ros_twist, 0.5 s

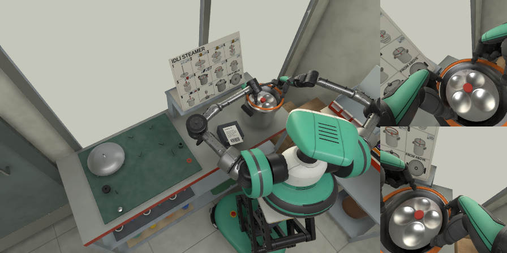R 517 -133 205, -6 30 -95, 100 8 -4, 55, tips 17 -2 125, 16 93 127, 6 43 72, -10 40 64, -21 40 58. L 516 6 210, -7 -23 -97, -99 10 5, 58, tips 18 3 126, 15 -97 127, 6 -43 72, -10 -40 64, -21 -40 58. Base. Camera -259 522 1252, 53 -11 -84, -21 -98 0

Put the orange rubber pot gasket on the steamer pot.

right_twist: {linear: {x: 0.012, y: 0.000, z: -0.019}, angular: {x: 0.00, y: -0.05, z: 0.00}}
right_gripper: {position: 0.057}
right_thumb: {thumb_x: 0.000, thumb_y: 0.000, thumb_z: 0.000}
right_index: {index_x: 0.000, index_y: 0.000, index_z: 0.000}
right_middle: {middle_x: 0.000, middle_y: 0.000, middle_z: 0.000}
right_ring: {ring_x: 0.000, ring_y: 0.000, ring_z: 0.000}
right_little: {little_x: 0.000, little_y: 0.000, little_z: 0.000}
left_twist: {linear: {x: 0.011, y: 0.000, z: -0.020}, angular: {x: 0.00, y: -0.05, z: 0.00}}
left_gripper: {position: 0.061}
left_thumb: {thumb_x: 0.000, thumb_y: 0.000, thumb_z: 0.000}
left_index: {index_x: 0.000, index_y: 0.000, index_z: 0.000}
left_middle: {middle_x: 0.000, middle_y: 0.000, middle_z: 0.000}
left_ring: {ring_x: 0.000, ring_y: 0.000, ring_z: 0.000}
left_little: {little_x: 0.000, little_y: 0.000, little_z: 0.000}
cmd_vel: {linear: {x: 0.000, y: 0.000}, angular: {z: 0.000}}
